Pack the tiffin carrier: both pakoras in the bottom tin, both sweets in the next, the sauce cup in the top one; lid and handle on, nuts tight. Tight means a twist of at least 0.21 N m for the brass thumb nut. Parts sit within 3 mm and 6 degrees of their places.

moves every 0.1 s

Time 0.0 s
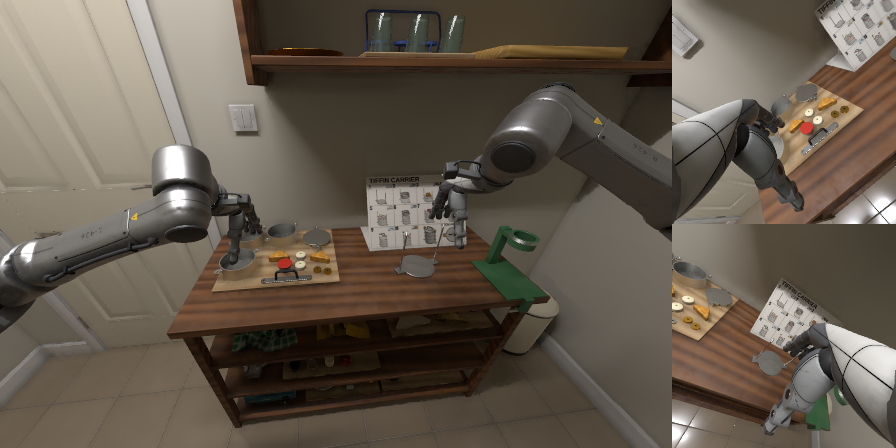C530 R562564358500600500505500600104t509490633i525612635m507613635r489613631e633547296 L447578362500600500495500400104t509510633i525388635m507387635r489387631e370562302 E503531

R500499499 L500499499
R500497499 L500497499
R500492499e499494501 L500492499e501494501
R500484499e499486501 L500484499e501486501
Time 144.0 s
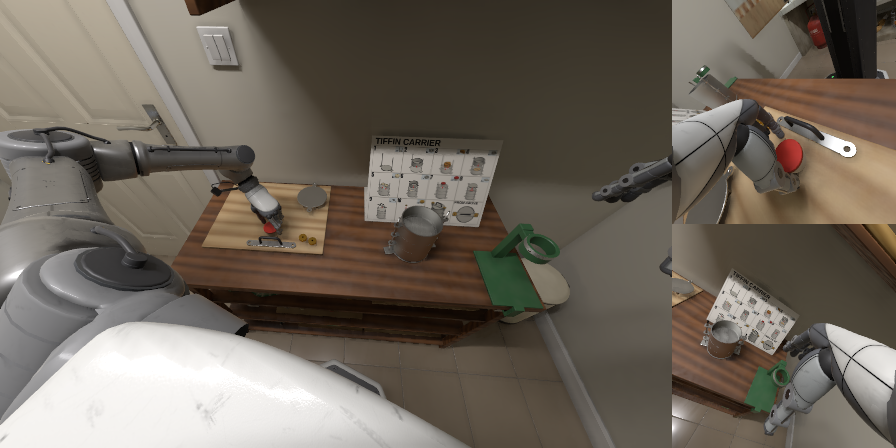C551 R601558298500600500518500598104t509490633i525612635m507613635r489613631e654538215 L444653372500600500418501557043t512490634i516409635m507453580r489457571e381558330 E525551

L500502499
hold
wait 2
Lt500497500i500504500
Lt501494500i500508500
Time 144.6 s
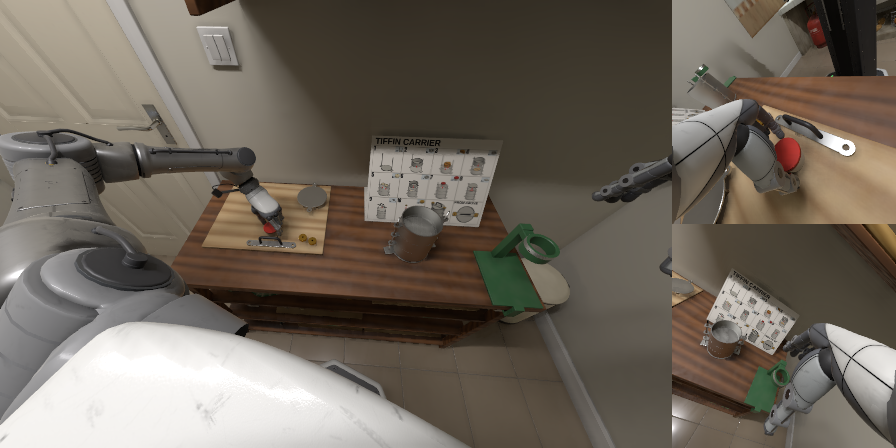C551 R601558298500600500518500598104t509490633i525612635m507613635r489613631e654538215 L444653372500600500418500557043t512490634i516409635m507453580r489457571e381558330 E525551

Lt501491500i500511500
Lt501491500i500511500
Lt501493500i500505500
Lt499502500i500502500
Lt499497499i501507499m500500498r500500499
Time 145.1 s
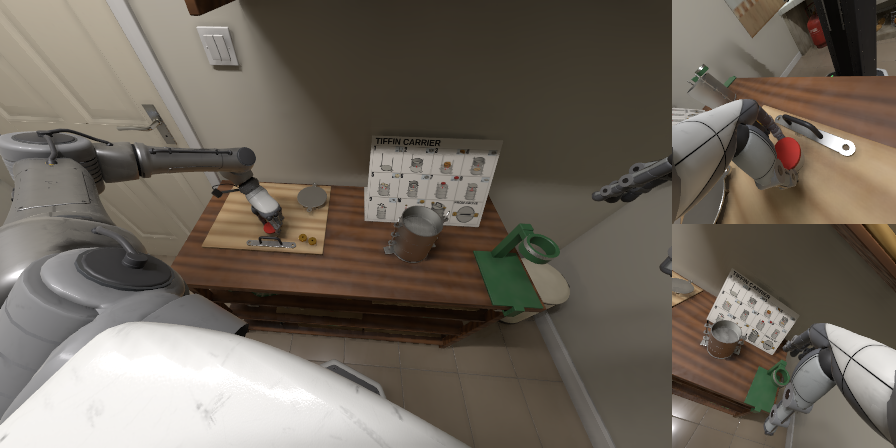C551 R601558298500600500518500598104t509490633i525612635m507613635r489613631e654538215 L444653372500600500418500557031t513482635i516419635m507453580r489457571e381558330 E525551

Lt500491498i502513498m500500496r500500497
Lt501487498
Lt501484498i501514498m500500497r500500497
L500496499t501485498i501514497m500500497r500500497
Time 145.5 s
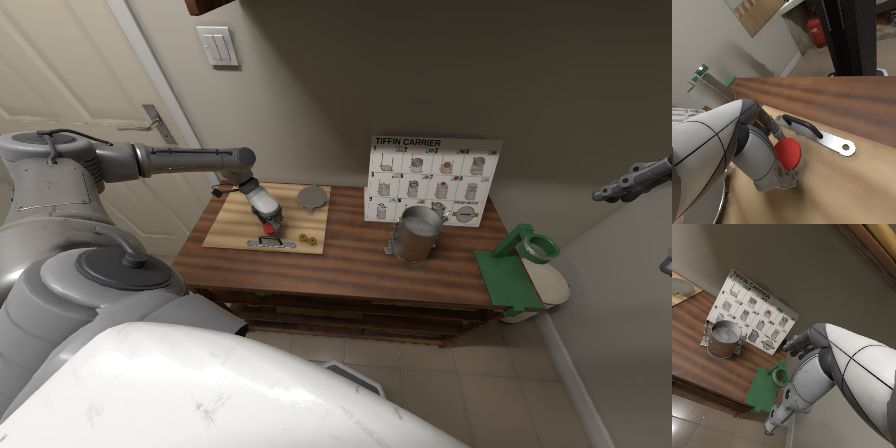C551 R601558298500600500518500598104t509490633i525612635m507613635r489613631e654538215 L444653372500600500418500557029t513482634i517421635m507452576r489457568e381558330 E525551

L501490499t501485498i501515497m500500497r500500497
L506484498500501500500t501485498m500500497r500500497
L516481497500503500500t501485498m500500497r500499497
L530479495500506500500t501485498m500500497r500499497
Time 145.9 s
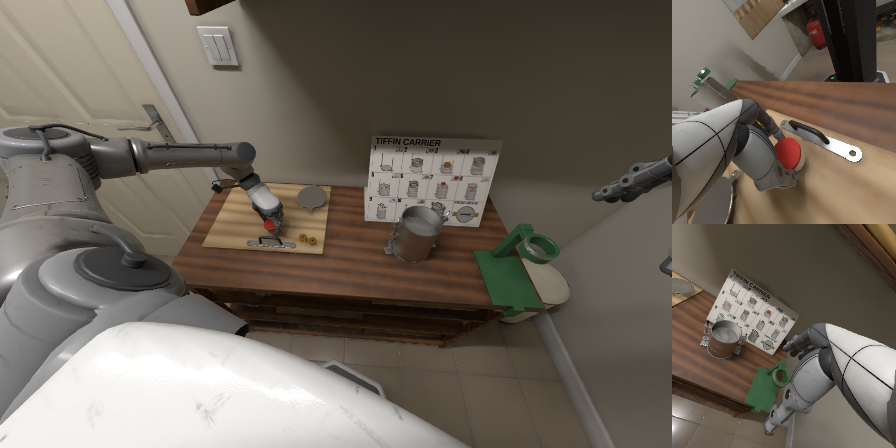C551 R601558298500600500518500598104t509490633i525612635m507613635r489613631e654538215 L447648371500600500419500559029t513482634i516422635m507452572r489456564e381556330 E525551

L542479494500508500500t501485498m500500497r500499497
L550478493500509500500t501485498m500500497r500499498e523505521
L553477493500510500500t501485498m500499497e528505524
L554477492500510500500t501485498r499498499e530506524
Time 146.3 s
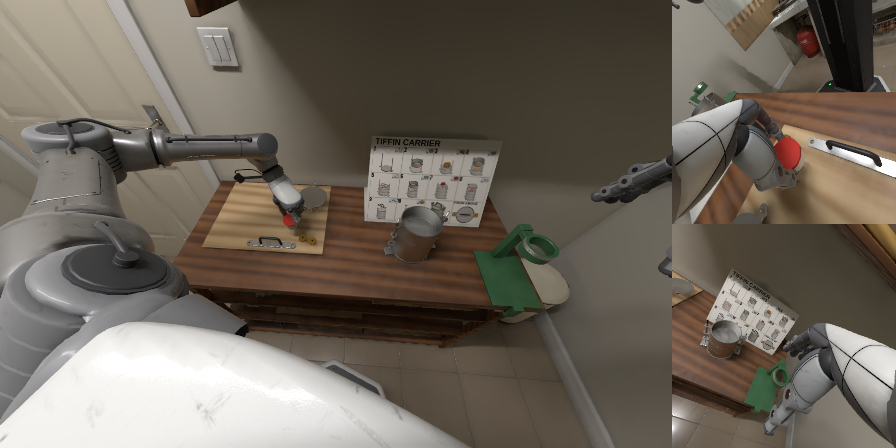C551 R601558298500600500518500598104t509490633i525612635m507613635r489613631e653538215 L466640369500600500427500569029t513482634i516422635m507452568r489455561e389558337 E525551

L554477491500510500500t501485498
L553477492500510500500t501485498
L554477493500510499500t501485498
L554478493500510499500t501485498
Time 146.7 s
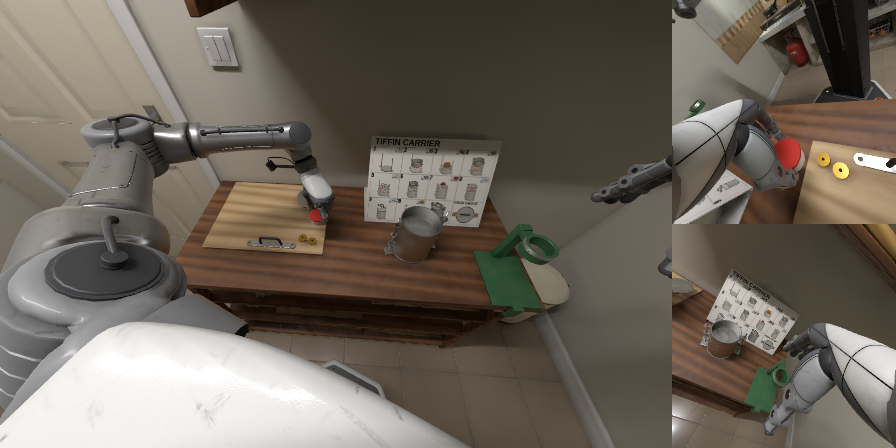C551 R601558298500600500518500598104t509490633i525612635m507613635r489613631e653538215 L489630366500600500438500579030t513482634i516422635m507451567r489453560e403561347 E525551

L554477492500510500500t501485498e547502523
L553477492500510500500t501485498e551499522
L553477492500510500500t501485498e552499519
L553478492500510500500t501485498e554499516
